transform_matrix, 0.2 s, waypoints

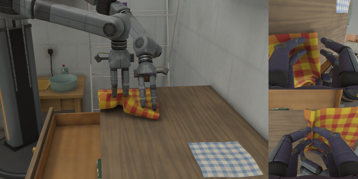R 782 -74 878, 0 0 -100, -71 71 0, 0, tips 22 -13 175, 22 6 176, -22 6 176, -22 -14 176. L 883 -11 827, 44 -45 -78, 42 -66 62, 46, tips 22 32 176, 22 -33 176, -22 -33 176, -22 34 176. Camera 1467 -866 1314, -57 73 -38, 79 62 1
right matrix: -0.705 -0.709 0.004 0.782 -0.709 0.705 0.002 -0.074 -0.004 -0.002 -1.000 0.878; gripper: 0.000; thumb: 0.022 -0.013 0.175; index: 0.022 0.006 0.176; middle: -0.022 0.006 0.176; ring: -0.022 -0.014 0.176
left matrix: 0.793 0.420 0.441 0.883 0.600 -0.660 -0.451 -0.011 0.102 0.623 -0.776 0.827; gripper: 0.046; thumb: 0.022 0.032 0.176; index: 0.022 -0.033 0.176; middle: -0.022 -0.033 0.176; ring: -0.022 0.034 0.176

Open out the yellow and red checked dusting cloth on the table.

right matrix: -0.705 -0.709 0.004 0.782 -0.709 0.705 0.002 -0.074 -0.004 -0.001 -1.000 0.878; thumb: 0.022 0.020 0.156; index: 0.022 -0.040 0.141; middle: -0.022 -0.041 0.140; ring: -0.022 0.033 0.144
left matrix: 0.792 0.419 0.443 0.884 0.601 -0.660 -0.451 -0.012 0.103 0.624 -0.775 0.824; gripper: 0.037; thumb: 0.022 0.027 0.176; index: 0.022 -0.028 0.176; middle: -0.022 -0.028 0.176; ring: -0.022 0.029 0.176
